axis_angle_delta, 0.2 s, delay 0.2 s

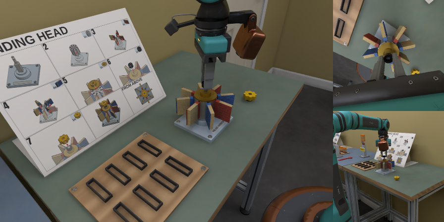R 403 345 133, 0 0 -100, 94 -35 0, 20. Camera -6 640 408, 74 -33 -59, -43 -90 -4

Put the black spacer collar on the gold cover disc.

position: 0.0 0.0 -1.1; rotation: 0.63 -0.77 0.11 0.2; gripper: 0.0
